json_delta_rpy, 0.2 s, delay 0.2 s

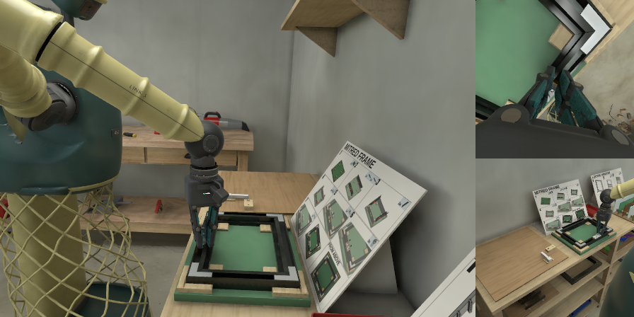R 650 -434 932, -1 0 -100, -89 -46 1, 13. Camera 814 -1078 1294, -13 96 -25, 99 14 3

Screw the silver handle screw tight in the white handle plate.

{"arm": {"position": {"x": 1.0, "y": 0.6, "z": -0.1}, "rotation": {"roll": 0.0, "pitch": 0.3, "yaw": 3.5}, "grip": 0.08}}
